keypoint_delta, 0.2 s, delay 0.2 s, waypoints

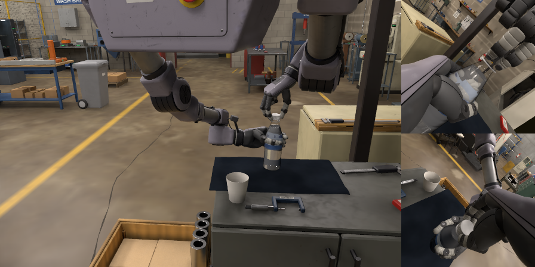R 254 311 1032, 1 100 0, -98 1 -19, 25, tips 15 27 124, 22 68 125, 5 67 125, -12 42 56, -28 40 51. L 274 400 1013, 79 14 -60, -61 0 -79, 26, tips 15 -26 122, 23 -69 124, 5 -64 124, -13 -72 120, -36 -86 109. Base. Camera 515, -1 34 94, 100 3 0

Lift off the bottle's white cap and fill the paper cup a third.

R500497500481500509519500491t501511497i500494498m500497499r500500500l500501499 L499501501509499513490499488t503471491i499518495m500504499r500506498l501505501 B500500500
